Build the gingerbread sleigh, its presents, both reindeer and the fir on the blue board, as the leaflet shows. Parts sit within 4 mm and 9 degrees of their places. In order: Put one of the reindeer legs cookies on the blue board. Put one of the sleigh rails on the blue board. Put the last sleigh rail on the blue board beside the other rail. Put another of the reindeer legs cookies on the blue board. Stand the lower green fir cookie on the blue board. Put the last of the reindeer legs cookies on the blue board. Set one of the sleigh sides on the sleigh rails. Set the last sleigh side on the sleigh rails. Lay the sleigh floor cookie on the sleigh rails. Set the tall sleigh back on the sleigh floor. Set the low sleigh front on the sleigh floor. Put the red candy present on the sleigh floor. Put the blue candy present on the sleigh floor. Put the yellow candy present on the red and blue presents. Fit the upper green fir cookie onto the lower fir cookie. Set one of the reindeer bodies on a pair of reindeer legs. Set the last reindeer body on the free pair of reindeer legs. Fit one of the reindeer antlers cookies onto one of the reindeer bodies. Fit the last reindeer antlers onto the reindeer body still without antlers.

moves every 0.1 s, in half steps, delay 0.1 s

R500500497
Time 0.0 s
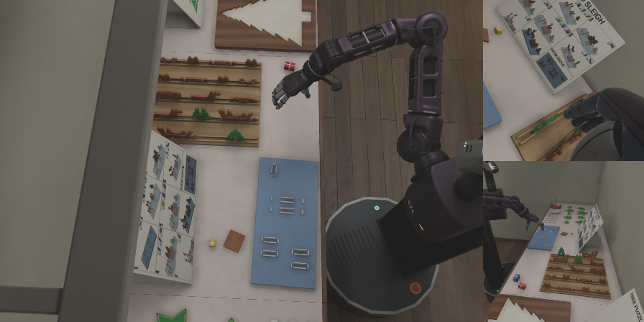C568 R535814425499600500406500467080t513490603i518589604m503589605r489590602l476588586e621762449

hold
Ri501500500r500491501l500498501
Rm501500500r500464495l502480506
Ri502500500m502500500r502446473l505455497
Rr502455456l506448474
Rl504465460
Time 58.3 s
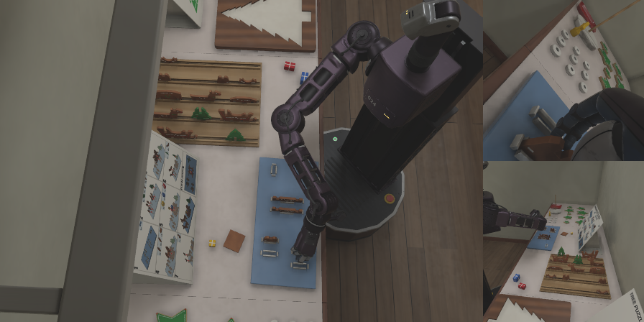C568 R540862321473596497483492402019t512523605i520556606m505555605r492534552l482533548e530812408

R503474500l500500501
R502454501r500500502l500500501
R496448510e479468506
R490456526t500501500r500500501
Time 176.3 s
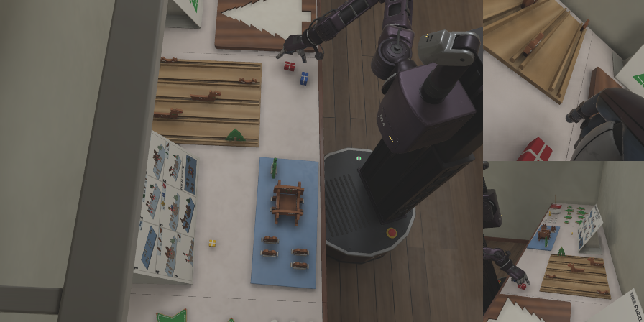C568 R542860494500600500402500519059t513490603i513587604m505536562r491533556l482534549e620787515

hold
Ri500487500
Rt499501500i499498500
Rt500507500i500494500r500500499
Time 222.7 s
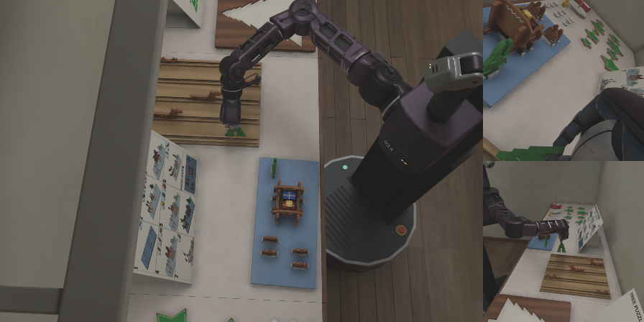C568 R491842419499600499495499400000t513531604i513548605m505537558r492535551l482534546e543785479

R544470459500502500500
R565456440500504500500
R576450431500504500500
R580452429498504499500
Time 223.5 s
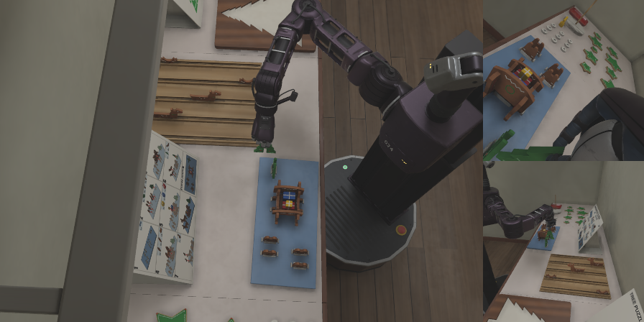C568 R517827396499600499490499400000t513531604i513548605m505537558r492535551l482534546e544784480

R536508468
R517512486
hold
hold
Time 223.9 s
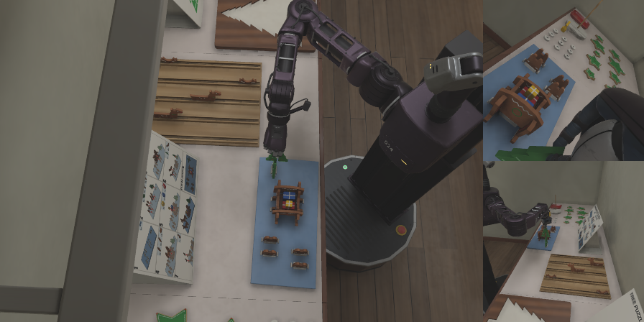C568 R524828391500600499489499401000t513531604i513548605m505537558r492535551l482534546e541783478

hold
R500510497
R500522497
R500528497
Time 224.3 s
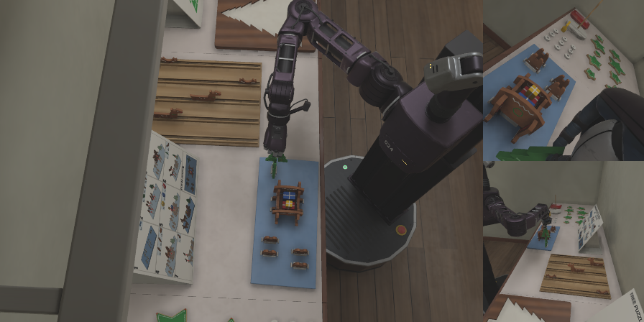C568 R524829391500600499489499401000t513531604i513548605m505537558r492535551l482534546e541783478

R498528499
R498528499
R500526497
R501528498
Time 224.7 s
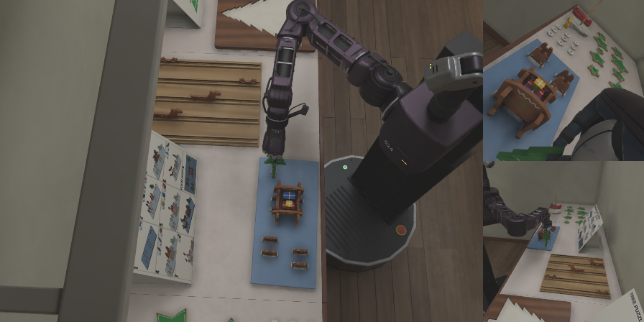C568 R523835391500600499489499401000t513531604i513548605m505537558r492535551l482534546e541783478

R501528498
R501528498
R501526498
R501524498
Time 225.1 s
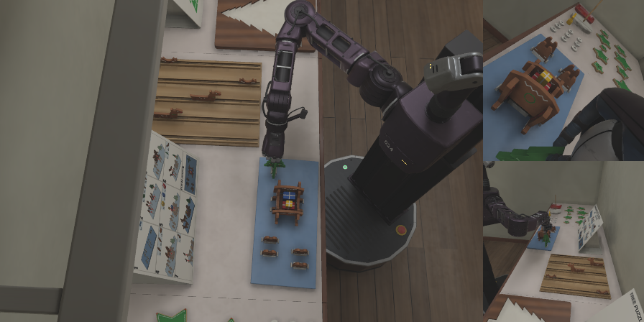C568 R523841391500600499489499401000t513531604i513548605m505537558r492535551l482534546e540784477

R501522498
R501520498
R501518498
hold
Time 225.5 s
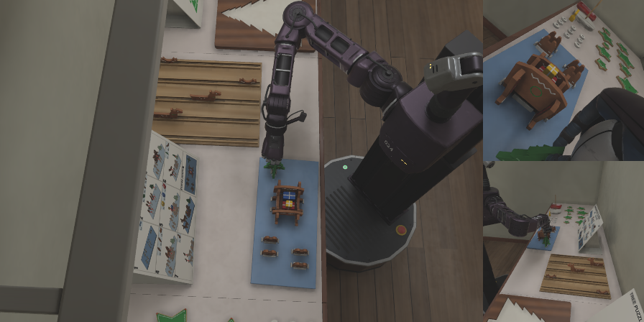C568 R523845391500600499489499401000t513531604i513548605m505537558r492535551l482534546e539784476

R503504497
hold
hold
Rt500503499i500498499
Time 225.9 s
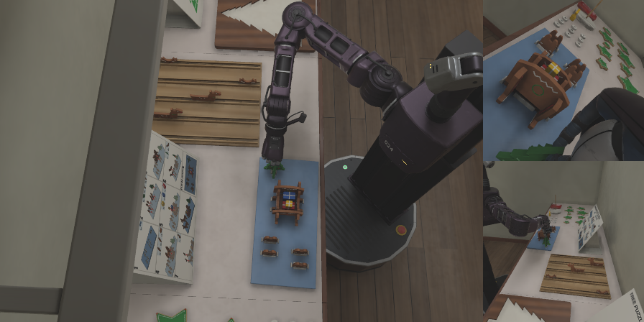C568 R523846390500600499489499401000t513531604i513548605m505537558r492535551l482534546e539784476

Rt500501500i500499500
Rt500499500i500501500
Rt500497500i500503500
Rt500495500i499505500
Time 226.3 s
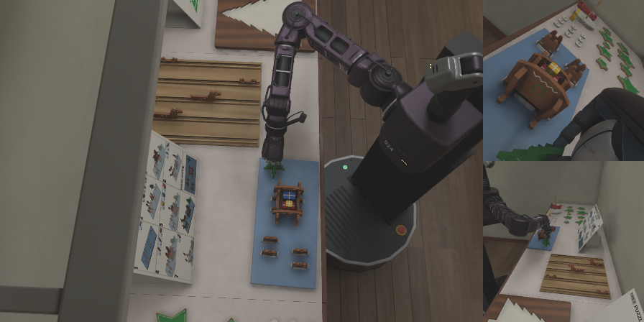C568 R523846390500600499489499401001t513529604i513548605m505537558r492535551l482534546e539784476

hold
Rt500496500m500500502r500500502l500500501
Ri500502500l500499502
R501496498i500502500m500499503l500499502
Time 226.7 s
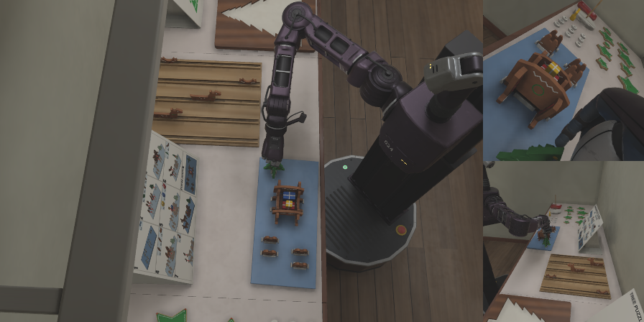C568 R523846390500600499489499401007t512525604i513553605m505537559r492534552l482534547e539784476

R501478498m500500502r500500502l500499502
R500458500m500500502
R496458510l500500501
R492470525m500500501r500500501l501500501
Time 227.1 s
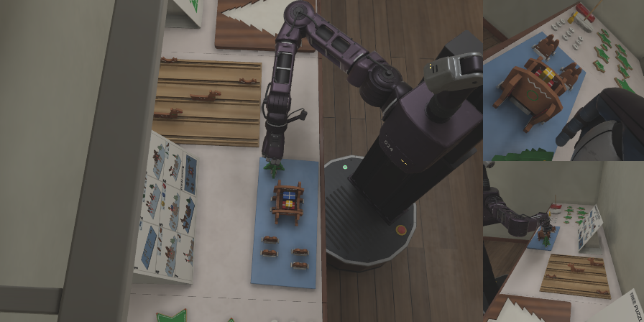C568 R523841391500600499489499401009t512524604i513555605m505536561r492534554l482533549e540784477

R484490552500498500500
R477504575r500499501e560520541
R477514575500496500500e556526536
R483516559e541518526
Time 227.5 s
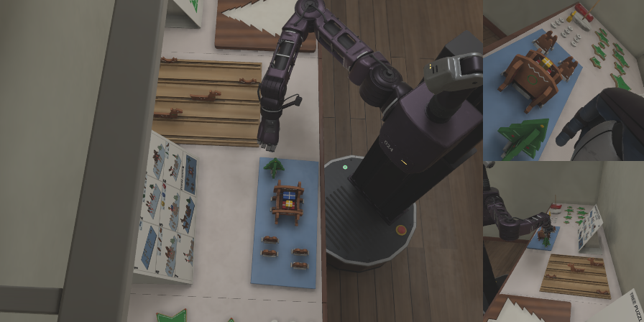C568 R519840403500600499490499401009t512524604i513555605m506536562r492534555l482533550e548786483

R491510532
R496504510
hold
R500500497
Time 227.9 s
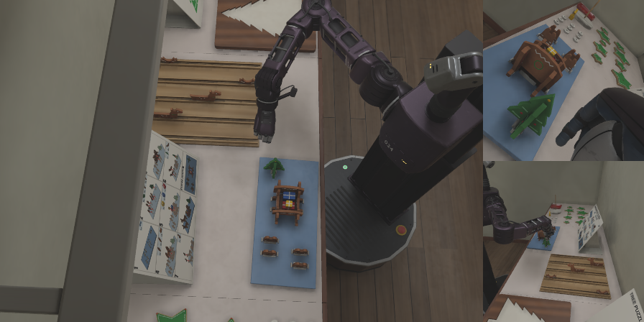C568 R517841409500600499491499400009t512524604i513555605m506536562r492533556l482533550e554788486

B501499500
B506494500
B515484500
B526473500
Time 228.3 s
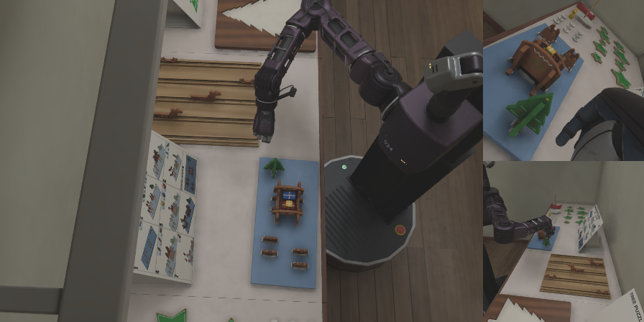C568 R516841409499600499491499400009t512524604i513555605m506536562r492533556l482533550e552788486

B536463500
B541458500
B542457500
B539460499
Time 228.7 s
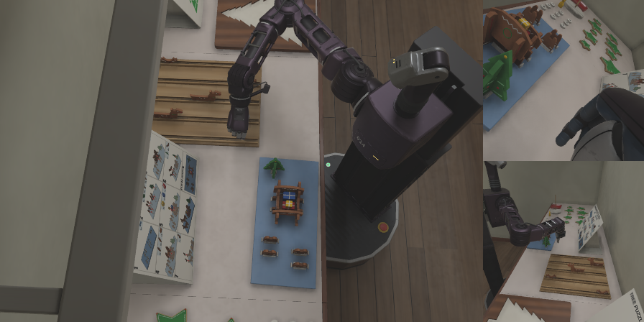C568 R494842413500600499491499400009t512524604i513555605m506536562r492533556l482533550e534788490

B532467499
B523475500
B512487500
hold
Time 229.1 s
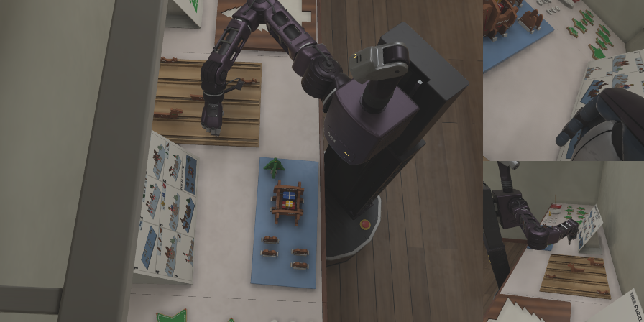C568 R476842416500600499491499400009t512524604i513555605m506536562r492533556l482533550e515788493

hold
hold
hold
hold
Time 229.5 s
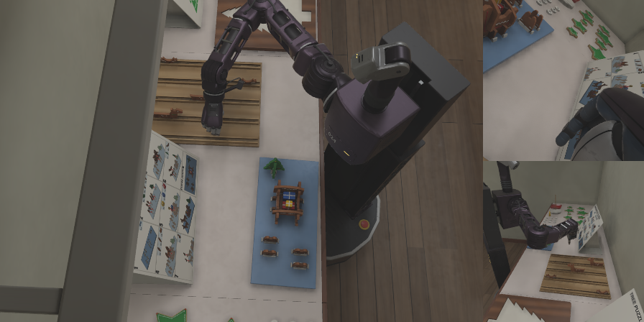C568 R477841416500600499491499400009t512524604i513555605m506536562r492533556l482533550e513788493

hold
hold
R495502527500498500500
R486508559
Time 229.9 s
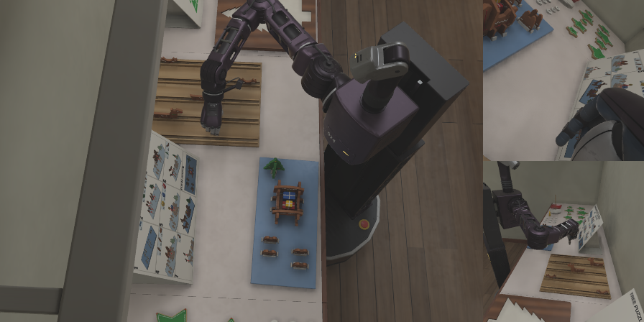C568 R477841416500600499491499400009t512524604i513555605m506536562r492533556l482533550e513788493

R476510588500496500500
R469512603e539516516
R466514609502494501500e536520513
R466518609502494501500
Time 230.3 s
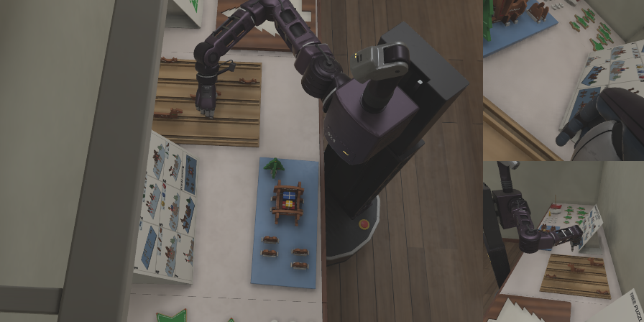C568 R471844436500600499493499400009t512524604i513555605m506536562r492533556l482533550e521790497

R470528601
R472542593503496500500
R482554564503496500500
R490556533
